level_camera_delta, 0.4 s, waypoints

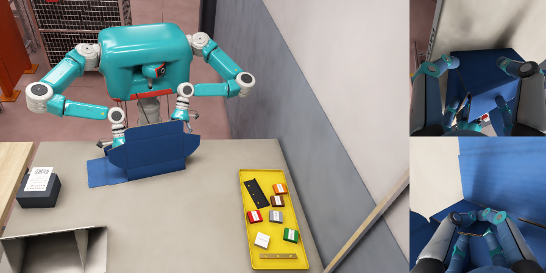R -264 1023 855, 21 82 -54, 50 38 77, 0, tips 0 -6 123, 7 0 122, 0 8 123, -7 0 122. L -61 992 1010, -15 78 -61, 97 0 -23, 83, tips 0 44 123, 44 0 123, 0 -53 123, -51 0 122. Base. Camera 1061, 5 70 72, 100 -7 0

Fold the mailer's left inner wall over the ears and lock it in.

R498516501504499501499t500526480i467500470m500465467r533500470 L492503494517512492486t500493499i490500499m500511500r512500500 B500500500
